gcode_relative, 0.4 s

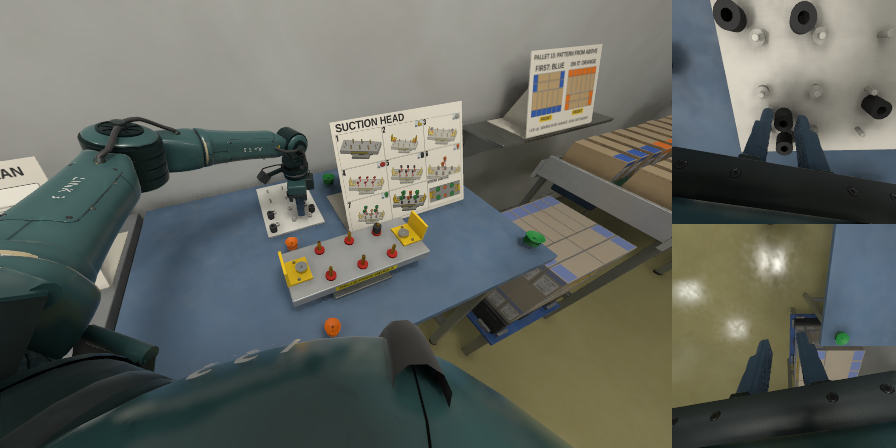R 391 -401 1162, 0 0 -100, 64 77 0, 29. L 572 255 880, 0 0 -100, 92 38 0, 26. Base. Head 15 46. Camera 107 21 1339, 67 18 -72, 26 -97 0

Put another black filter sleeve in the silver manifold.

T2 G91 G1 X0.0 Y0.1 Z-0.4 A0.0 B0.0 C0.0 S0.0
